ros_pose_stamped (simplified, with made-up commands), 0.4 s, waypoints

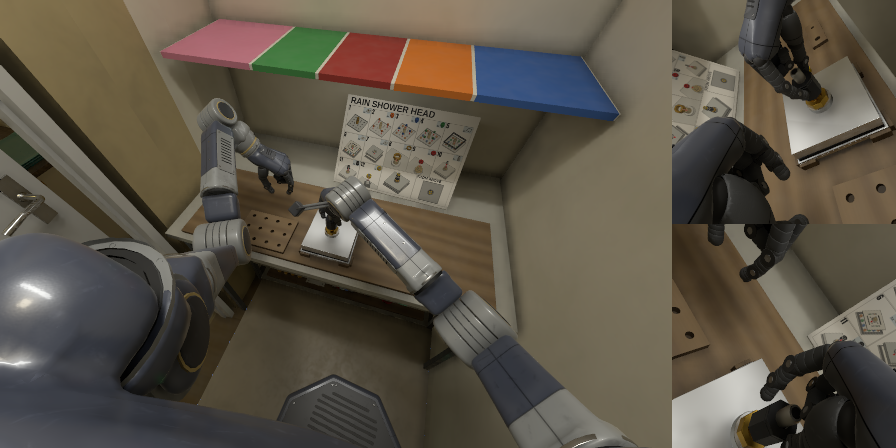R 513 219 123, 3 1 -100, 82 57 3, 8, tips -4 31 124, 33 64 125, 7 45 70, -10 41 62, -22 40 56. L 528 385 155, 0 0 -100, -31 95 0, 20, tips 15 -22 124, 15 -72 125, 6 -43 74, -10 -40 66, -21 -39 60. Camera 103 31 689, 56 23 -80, 39 -92 0
right_pose: {position: {x: 0.5129, y: 0.2188, z: 0.1226}, orientation: {x: 0.462, y: 0.887, z: 0.011, w: 0.011}}
right_gripper: {position: 0.0082}
right_thumb: {thumb_x: -0.0043, thumb_y: 0.0312, thumb_z: 0.1244}
right_index: {index_x: 0.0335, index_y: 0.0642, index_z: 0.1254}
right_middle: {middle_x: 0.0067, middle_y: 0.0445, middle_z: 0.0700}
right_ring: {ring_x: -0.0095, ring_y: 0.0407, ring_z: 0.0622}
right_little: {little_x: -0.0216, little_y: 0.0404, little_z: 0.0559}
left_pose: {position: {x: 0.5284, y: 0.3847, z: 0.1553}, orientation: {x: 0.156, y: -0.988, z: 0.002, w: 0.001}}
left_gripper: {position: 0.0199}
left_thumb: {thumb_x: 0.0150, thumb_y: -0.0225, thumb_z: 0.1241}
left_index: {index_x: 0.0154, index_y: -0.0715, index_z: 0.1255}
left_middle: {middle_x: 0.0064, middle_y: -0.0433, middle_z: 0.0739}
left_ring: {ring_x: -0.0102, ring_y: -0.0402, ring_z: 0.0659}
left_little: {little_x: -0.0213, little_y: -0.0392, little_z: 0.0595}

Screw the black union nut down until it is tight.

right_pose: {position: {x: 0.5129, y: 0.2188, z: 0.1218}, orientation: {x: 0.462, y: 0.887, z: 0.011, w: 0.011}}
right_gripper: {position: 0.0000}
right_thumb: {thumb_x: 0.0061, thumb_y: 0.0399, thumb_z: 0.1254}
right_index: {index_x: 0.0262, index_y: 0.0555, index_z: 0.1239}
right_middle: {middle_x: 0.0067, middle_y: 0.0445, middle_z: 0.0694}
right_ring: {ring_x: -0.0095, ring_y: 0.0408, ring_z: 0.0620}
right_little: {little_x: -0.0214, little_y: 0.0407, little_z: 0.0559}
left_pose: {position: {x: 0.5285, y: 0.3847, z: 0.1553}, orientation: {x: 0.156, y: -0.988, z: 0.002, w: 0.001}}
left_gripper: {position: 0.0197}
left_thumb: {thumb_x: 0.0153, thumb_y: -0.0217, thumb_z: 0.1241}
left_index: {index_x: 0.0153, index_y: -0.0713, index_z: 0.1254}
left_middle: {middle_x: 0.0063, middle_y: -0.0434, middle_z: 0.0742}
left_ring: {ring_x: -0.0103, ring_y: -0.0404, ring_z: 0.0666}
left_little: {little_x: -0.0211, little_y: -0.0392, little_z: 0.0593}
